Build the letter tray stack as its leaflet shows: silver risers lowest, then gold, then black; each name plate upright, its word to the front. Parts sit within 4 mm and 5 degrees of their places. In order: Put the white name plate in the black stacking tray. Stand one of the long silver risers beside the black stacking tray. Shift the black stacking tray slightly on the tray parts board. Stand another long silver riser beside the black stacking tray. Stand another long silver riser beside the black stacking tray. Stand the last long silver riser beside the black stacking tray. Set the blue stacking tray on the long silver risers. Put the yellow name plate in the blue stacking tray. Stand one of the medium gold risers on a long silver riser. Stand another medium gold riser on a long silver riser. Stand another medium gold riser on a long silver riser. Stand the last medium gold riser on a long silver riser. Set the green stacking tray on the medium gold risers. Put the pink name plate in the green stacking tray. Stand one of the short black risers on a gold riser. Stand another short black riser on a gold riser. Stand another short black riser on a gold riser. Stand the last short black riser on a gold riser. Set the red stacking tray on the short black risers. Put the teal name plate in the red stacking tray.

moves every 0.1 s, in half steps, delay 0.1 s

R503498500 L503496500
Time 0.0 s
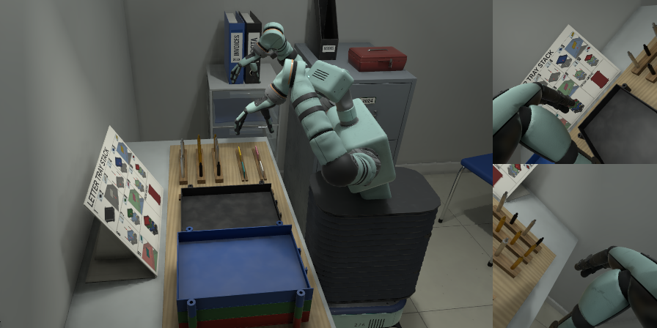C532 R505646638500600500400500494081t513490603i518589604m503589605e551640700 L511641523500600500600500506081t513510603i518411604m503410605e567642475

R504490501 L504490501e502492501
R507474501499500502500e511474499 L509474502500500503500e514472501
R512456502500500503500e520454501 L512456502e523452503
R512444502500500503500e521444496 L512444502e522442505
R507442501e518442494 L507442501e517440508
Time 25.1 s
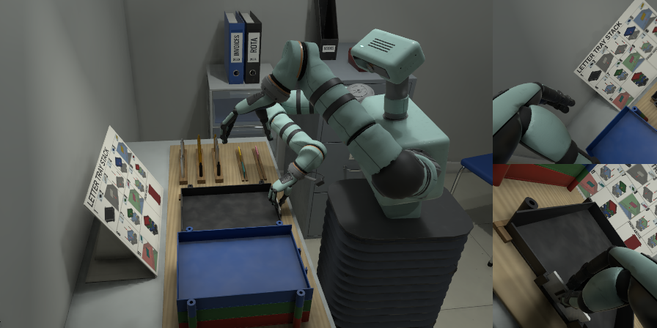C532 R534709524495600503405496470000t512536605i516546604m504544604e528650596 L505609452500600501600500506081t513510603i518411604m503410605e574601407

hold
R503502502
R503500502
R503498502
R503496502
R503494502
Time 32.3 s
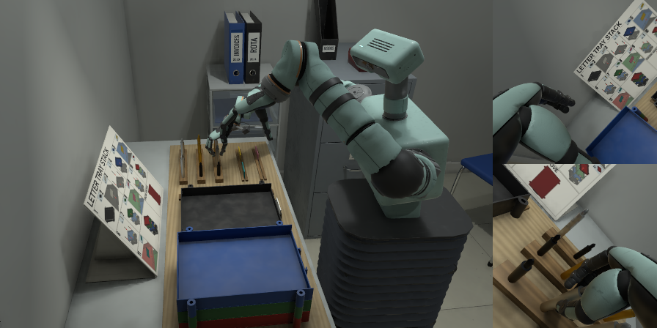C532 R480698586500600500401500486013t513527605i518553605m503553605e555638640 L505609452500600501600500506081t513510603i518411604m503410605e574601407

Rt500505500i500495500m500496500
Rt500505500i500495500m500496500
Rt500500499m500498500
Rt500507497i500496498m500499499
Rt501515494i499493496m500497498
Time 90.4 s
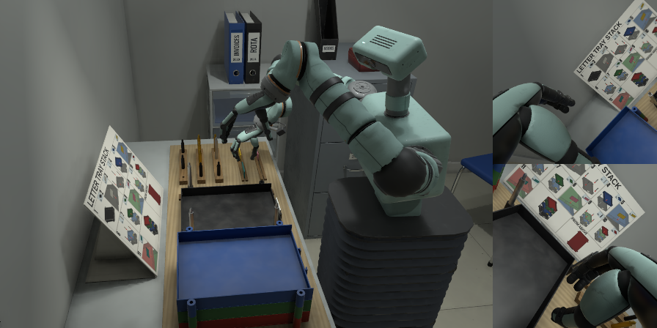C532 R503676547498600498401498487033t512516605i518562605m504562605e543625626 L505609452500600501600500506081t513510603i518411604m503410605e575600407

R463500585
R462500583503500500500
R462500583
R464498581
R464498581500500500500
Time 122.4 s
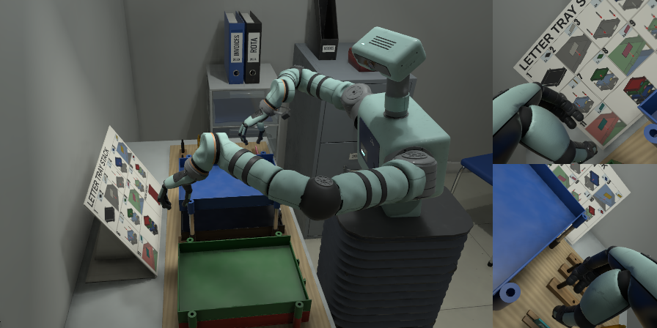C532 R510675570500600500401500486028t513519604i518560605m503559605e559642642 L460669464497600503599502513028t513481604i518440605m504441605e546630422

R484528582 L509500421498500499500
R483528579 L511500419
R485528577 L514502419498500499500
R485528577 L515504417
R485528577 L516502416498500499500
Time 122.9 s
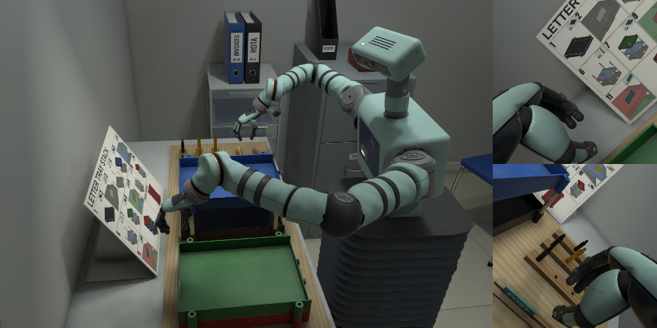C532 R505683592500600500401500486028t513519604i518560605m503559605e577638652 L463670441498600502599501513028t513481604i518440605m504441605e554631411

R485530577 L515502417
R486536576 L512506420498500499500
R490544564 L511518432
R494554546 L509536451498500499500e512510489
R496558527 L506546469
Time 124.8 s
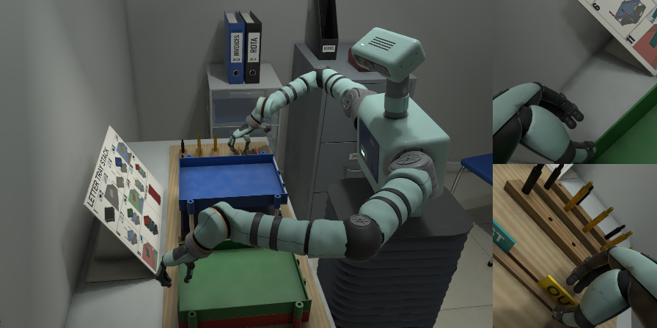C532 R500709611500600500401500486028t513519604i518560605m503559605e583646654 L466688420500600501599500513028t513481604i518440605m504441605e561638404

hold
R503500500t500505500i500496500m500495500
hold
R502500501t500505500i500496500
Rt500504500i500496500m500495500
Rt500504500i500496500m500495500
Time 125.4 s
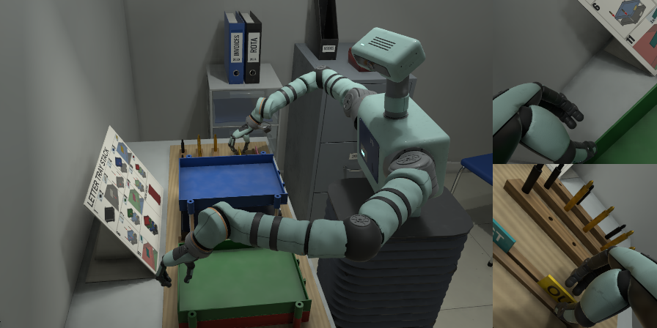C532 R500710611500600500401500486019t513524604i518556605m503555605e583646654 L466688420500600501599500513028t513481604i518440605m504441605e561638404

Rt500504500i500496500m500495500
Rt500504500i500496500m500495500
Rt500504500i500496500m500495500
Rt500504500i500495500m500495500
Rt499504500i500495500m500495500
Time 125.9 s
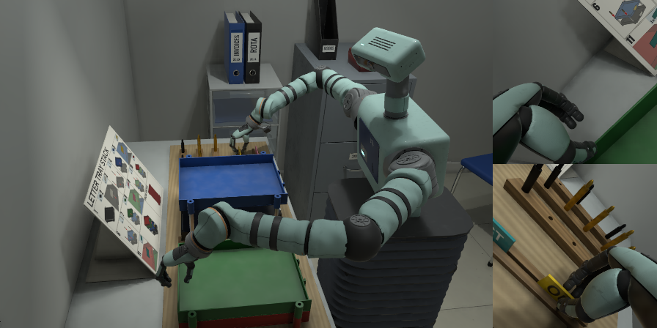C532 R500710611500600500401500486007t513529605i518550605m503547605e583646654 L466688420500600501599500513028t513481604i518440605m504441605e561638404

Rt499505500i500495500m500495500
Rt500503500i500495500m500498500
Rt500503499i500499499
Rt501507497i499497498m501497498
Rt501512495i499495497m501495497
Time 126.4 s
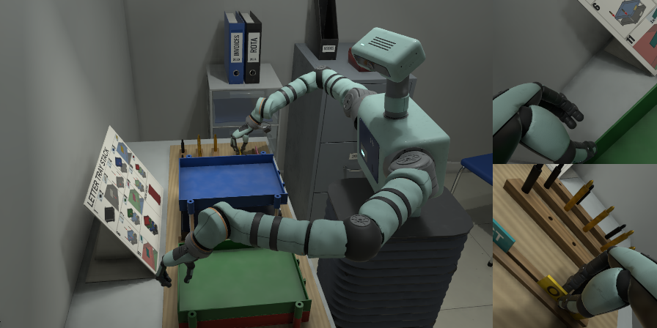C532 R500710611500600500401500486001t513531605i518545605m503544606e583646654 L466688420500600501599500513028t513481604i518440605m504441605e561638404

Rt501512495i499494497
hold
Rt501511496i500494498
hold
hold
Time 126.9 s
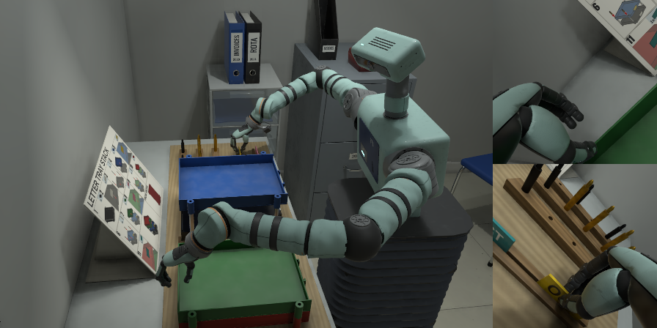C532 R500710611500600500401500486000t513533604i517544605m504544605e583646654 L466688420500600501599500513028t513481604i518440605m504441605e561638404

hold
R503492500
R503486500
R503478500
R502470497
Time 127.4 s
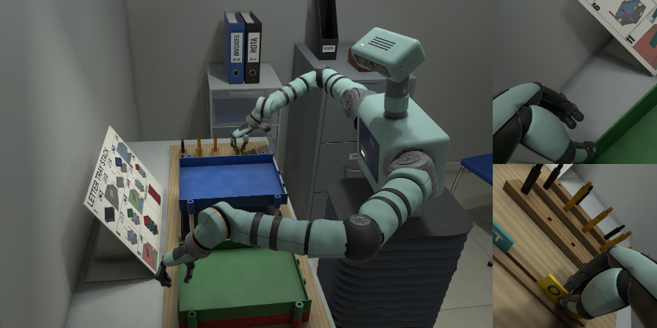C532 R500709612500600500401500486000t513533604i518544605m504544605e583645654 L466688420500600501599500513028t513481604i518440605m504441605e561638404

R504462495
R503454492
R506450479
R512448466
R516444454
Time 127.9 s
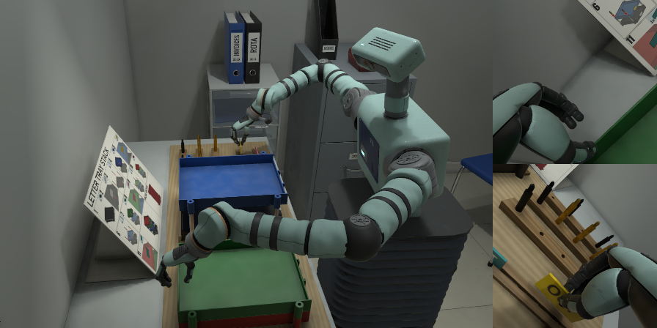C532 R501697608500600500401500487000t513533604i518544605m504544605e583638654 L466688420500600501599500513028t513481604i518440605m504441605e561638404

R518442445
R520440439
R520438437
R520438437
R522442433
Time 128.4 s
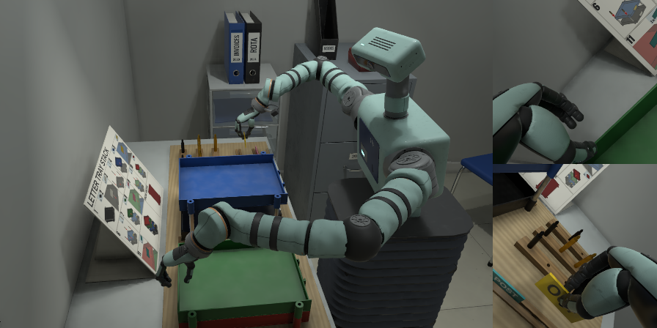C532 R505683594500600500401500487000t513533604i518544605m504544605e578636652 L466688420500600501599500513028t513481604i518440605m504441605e561638404

R523448429
R525454427m500494497
R527466422
R528474417
R528478417
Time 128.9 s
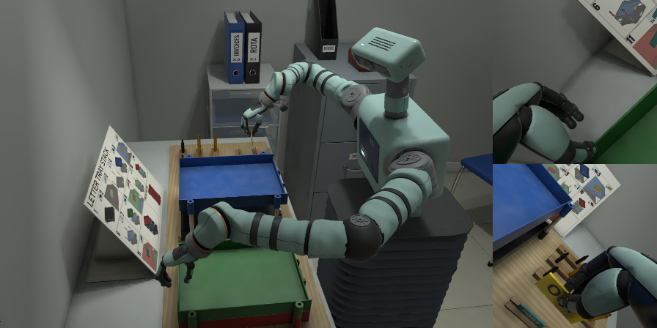C532 R512670571500600500401500487000t513533604i518545605m503543605e559638642 L466688420500600501599500513028t513481604i518440605m504441605e561638404

R529482418
R534486419
R535488421
R539492422e440482424
R543494424e448478420
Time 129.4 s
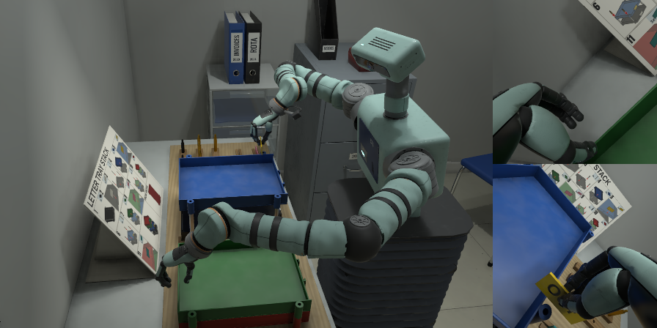C532 R520666549500600500401500487000t513533604i518545605m503543605e540632624 L466688420500600501599500513028t513481604i518440605m504441605e561638404

R543496427e457472420
R542496431e464470420
R539498439e470474425
R534500448e480480433
R527510460
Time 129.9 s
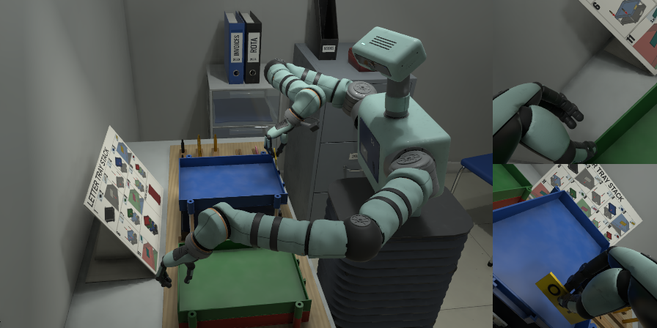C532 R530667529500600501401500487000t513533604i518545605m503543605e531623602 L466688419500600501599500513028t513481604i518440605m504441605e561638404

R520518472
R513526487
R506524499
R502518504
R500510503
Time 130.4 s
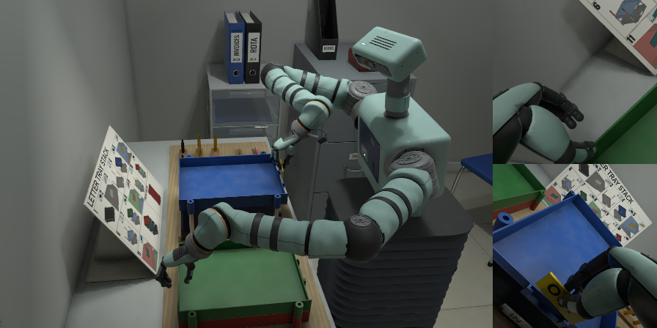C532 R533673524500600500401500487000t513533604i518545605m503543605e529626596 L466688419500600501599500513028t513481604i518440605m504441605e561638404

hold
hold
hold
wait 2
R502498504
hold
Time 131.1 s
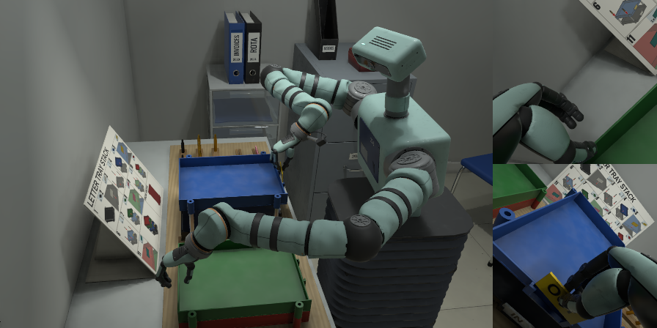C532 R533674524500600500401500486000t513533604i518545605m503543605e529627596 L466688419500600501599500513028t513481604i518440605m504441605e561638404

R502498504
hold
hold
R504496501499496504500
R504496501498494506500
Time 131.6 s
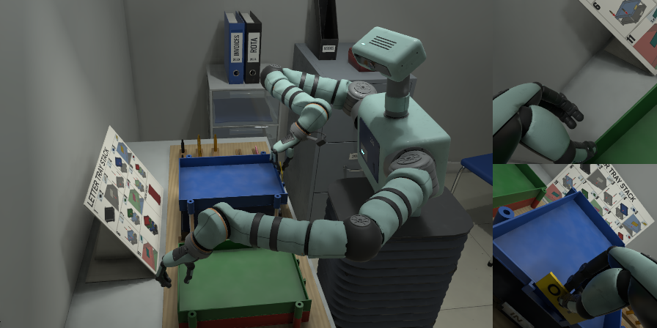C532 R533674524499600500401499486000t513533604i518545605m503543605e529627597 L466688419500600501599500513028t513481604i518440605m504441605e561638404

R503498502498492509500
R505498504497490510500
R505498504497490510500
R503500502498492509500
hold
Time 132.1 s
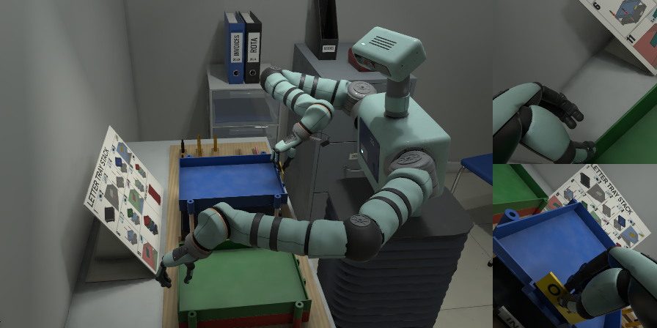C532 R533674524491600498403491478000t513533604i518545605m503543605e529630598 L466688419500600501599500513028t513481604i518440605m504441605e561638404

hold
hold
hold
R503498500500498500500e497514500
Rt500510496e498516499
R503498500
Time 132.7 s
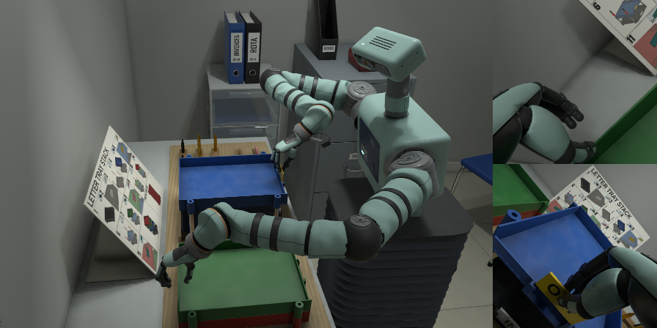C532 R533674524490599497403490476000t513533604i518545605m503543605e528632598 L466688419500600501599500513028t513481604i518440605m504441605e561638404

R504498501
hold
R503500502
hold
R502502501
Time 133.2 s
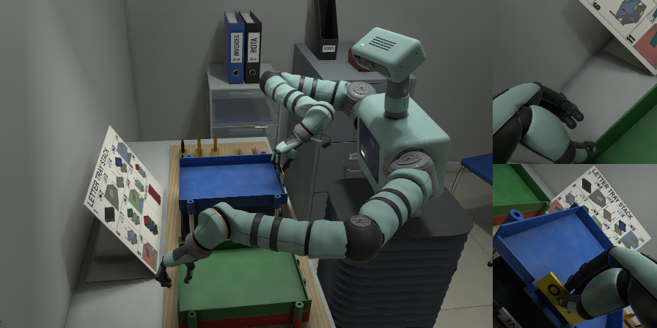C532 R533675524490599497403490476000t513533604i518545605m503543605e528632598 L466688419500600501599500513028t513481604i518440605m504441605e561638404

R503504502
R503504502
R502506501
R502508501
R503506502
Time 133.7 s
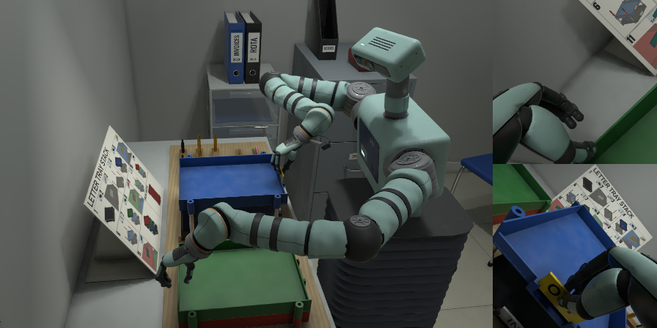C532 R533677524490599497403490476000t513533604i518545605m503543605e528634598 L466688419500600501599500513028t513481604i518440605m504441605e561638404

R503504502
R503506502
R503506502
R502504501
R502502501
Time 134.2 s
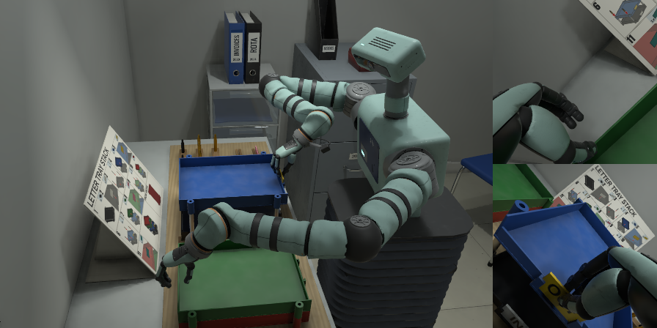C532 R533679524490599497403490476000t513533604i518545605m503543605e528636598 L466688419500600501599500513028t513481604i518440605m504441605e561638404

hold
hold
R502498501
hold
hold
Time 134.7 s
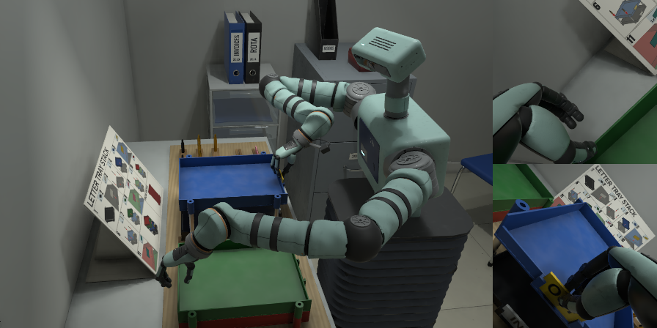C532 R533679524490599497403490476000t513533604i518545605m503543605e528636598 L466688419500600501599500513028t513481604i518440605m504441605e561638404

R503498502
hold
hold
R502498501
hold
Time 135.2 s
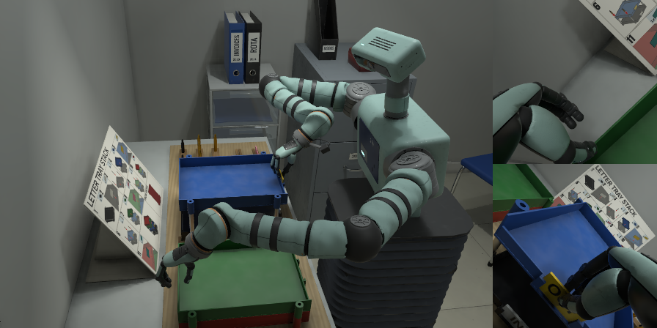C532 R533679524490599497403490476000t513533604i518545605m503543605e528636598 L466688419500600501599500513028t513481604i518440605m504441605e561638404

Rt500507498i500496498m501496498
Rt500502500i500499500m500499500
R504500501t500499500i500501500m500501500
Rt500499500i500502500m500502500
Rt500498500i500502500m500502500
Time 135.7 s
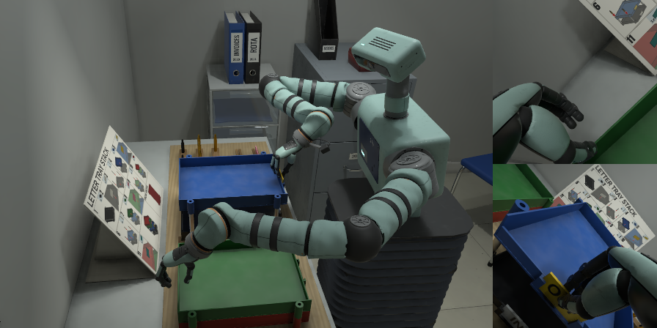C532 R533679524490599497403490476001t513532604i518546605m503544605e528636597 L466688419500600501599500513028t513481604i518440605m504441605e561638404

Rt500498500i500503500m500503500
Rt500494500i500507500m500508500
Rt500488500i500512500m500512500
Rt500487500i500513500m500513500
Rm500511500
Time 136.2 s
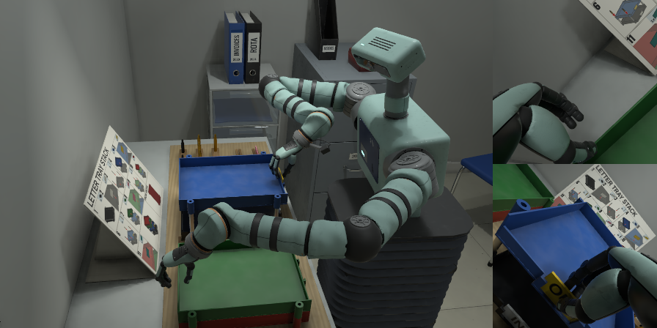C532 R533679524490599497403490476018t513524604i518555605m503554605e528636597 L466688419500600501599500513028t513481604i518440605m504441605e561638404

Ri500505500
hold
hold
hold
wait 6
R503488502
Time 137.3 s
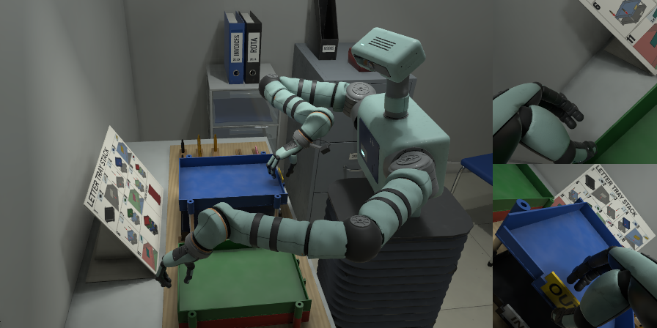C532 R533679524490599497403490476033t513516604i518562605m503562605e528636597 L466688419500600501599500513028t513481604i518440605m504441605e561638404

R503476502
R503464502
R500456503
R493452509
R483452522
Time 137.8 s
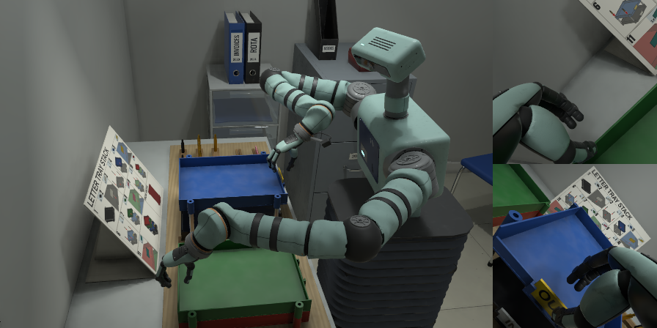C532 R533671524490599497403490476033t513516604i518562605m503562605e529628599 L466688419500600501599500513028t513481604i518440605m504441605e561638404

R463468540e517520559
R446486554e523552577
R438498565
R437500570
R434500570
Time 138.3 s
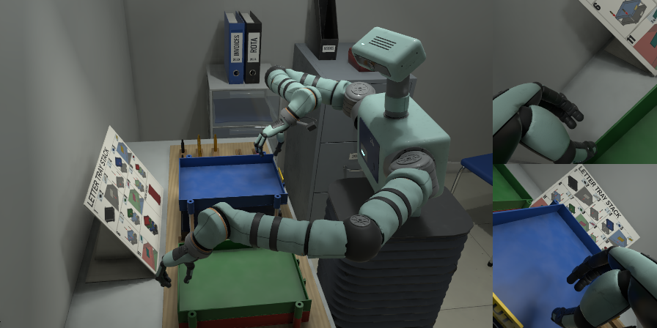C532 R522666535491600497403490476033t513516604i518562605m503562605e535634615 L466688420500600501599500513028t513481604i518440605m504441605e561638404

R432498569
R432498569
R434500567e536532541
R432504566
R432506563
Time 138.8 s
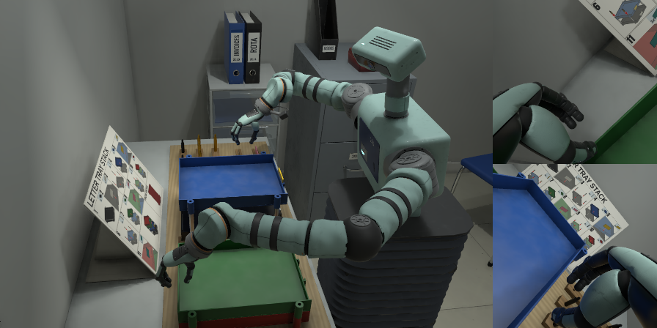C532 R501667556491600497403490476034t513516604i518562605m503562605e548645634 L466688420500600501599500513028t513481604i518440605m504441605e561638404

R430508562501504498500
R428512558502506497500
R426520554502506497500
R425526550501508496500
R427528550502510494500
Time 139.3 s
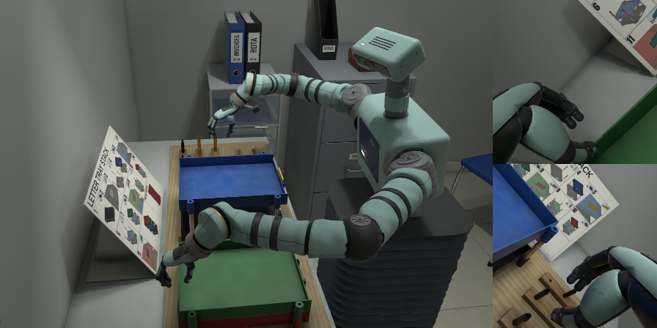C532 R480671573494600498402494480034t513516604i518562605m503562605e550649634 L466688420500600501599500513028t513481604i518440605m504441605e561638404

R430530549502508494500
R440542544501508496500
R455558534502506497500
R478568515
R494572501
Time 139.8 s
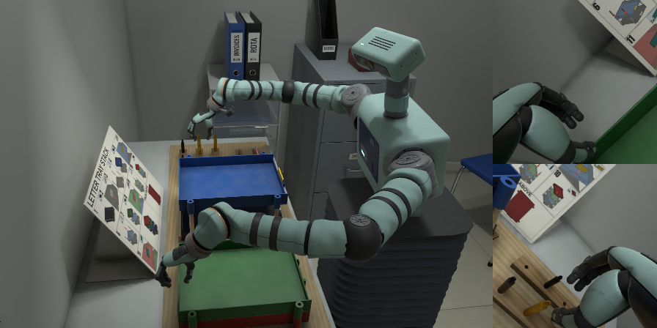C532 R464684585500600500401500486034t513516604i518562605m503562605e547656630 L466688420500600501599500513028t513481604i518440605m504441605e562638404

R501568496
R502556497500502500500
R504542498
R503532500
R503522500
